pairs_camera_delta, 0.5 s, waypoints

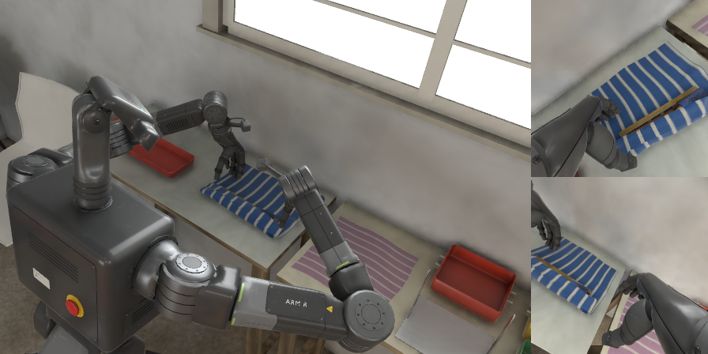R 70 92 1227, -24 68 69, 55 -49 67, 82, tips 15 -2 124, 21 95 125, 4 95 125, -12 95 121, -27 94 107. L -112 -5 1426, -23 95 20, -55 4 -83, 82, tips 15 2 124, 21 -95 125, 4 -95 125, -13 -96 122, -27 -94 107. Base. Camera 1757, 7 -77 -64

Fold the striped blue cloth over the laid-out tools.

R: position x=-10 y=-12 z=+4 rotation rx=-0.3 ry=+0.1 rz=-4.5 grip=-1 thumb thumb_x=+0 thumb_y=+0 thumb_z=+0 index index_x=+0 index_y=+0 index_z=+0 middle middle_x=+0 middle_y=+0 middle_z=+0 ring ring_x=+0 ring_y=-1 ring_z=+0 little little_x=+0 little_y=+2 little_z=-1 | L: position x=+0 y=+0 z=+0 rotation rx=-0.6 ry=-0.2 rz=+0.1 grip=-1 thumb thumb_x=+0 thumb_y=+0 thumb_z=+0 index index_x=+0 index_y=+0 index_z=+0 middle middle_x=+0 middle_y=+1 middle_z=+0 ring ring_x=+0 ring_y=-1 ring_z=+0 little little_x=+0 little_y=-2 little_z=-1 | base forward=+0 left=-1 turn_left=+0.0
